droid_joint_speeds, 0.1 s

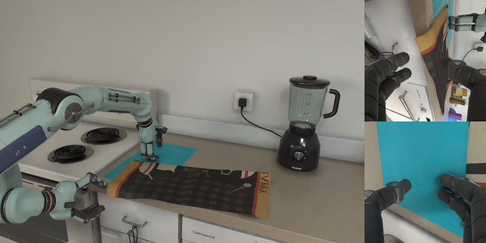R joints -1 63 -16 44 -15 51 160, 911 -314 36, 49 0 -87, -87 0 -49, 46, tips 0 -36 177, 15 33 178, -15 33 178. L joints -28 80 40 106 75 -108 162, 528 -298 22, 89 -23 -39, 37 -10 92, 52, tips 0 38 176, 15 -36 178, -15 -37 178. Torso joints 486. Camera -139 -862 569, 88 35 -32, 38 -93 1

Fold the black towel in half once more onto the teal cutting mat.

[0.00, 0.00, 0.00, 0.00, 0.00, 0.00, 0.00, 0.61, 0.000, 0.000, 0.000, 0.000, 0.000, 0.000, 0.000, 0.000, 0.000, 0.00, 0.00, 0.00, 0.00, 0.00, 0.00, 0.00, 0.66, 0.000, 0.000, 0.000, 0.000, 0.000, 0.000, 0.000, 0.000, 0.000, 0.000]
